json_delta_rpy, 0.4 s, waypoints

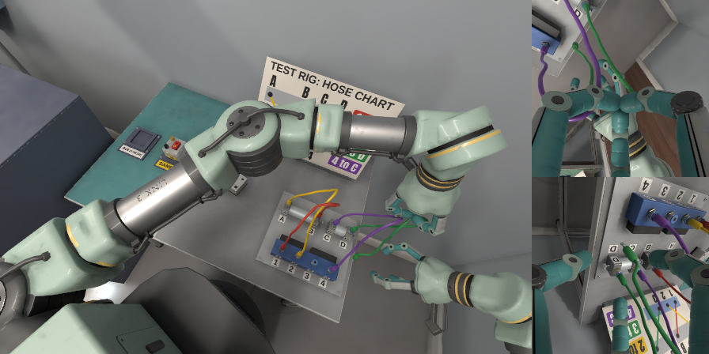R 518 -228 150, -2 52 -86, -3 86 52, 65, tips 0 -41 147, 35 20 147, -35 20 146. L 575 -166 308, 11 -32 -94, 99 -1 12, 1, tips 0 8 134, 8 -3 135, -8 -5 134. Base. Camera 223 -6 765, 41 25 -88, 65 -76 9

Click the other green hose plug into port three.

{"right": {"position": {"x": 2.8, "y": 16.4, "z": -10.3}, "rotation": {"roll": -0.1, "pitch": 0.0, "yaw": 5.9}, "grip": 0.34, "thumb": {"thumb_x": 0.0, "thumb_y": 4.6, "thumb_z": -1.0}, "index": {"index_x": -5.4, "index_y": -3.2, "index_z": -1.0}, "middle": {"middle_x": 5.3, "middle_y": -3.2, "middle_z": -1.0}}, "left": {"position": {"x": -0.1, "y": 0.1, "z": 0.1}, "grip": 0.00, "thumb": {"thumb_x": 0.0, "thumb_y": -9.1, "thumb_z": -7.1}, "index": {"index_x": -15.0, "index_y": 7.5, "index_z": -12.5}, "middle": {"middle_x": 14.2, "middle_y": 7.7, "middle_z": -11.0}}, "base": {"forward": -0.1, "left": 0.0, "turn_left": 0.0}}
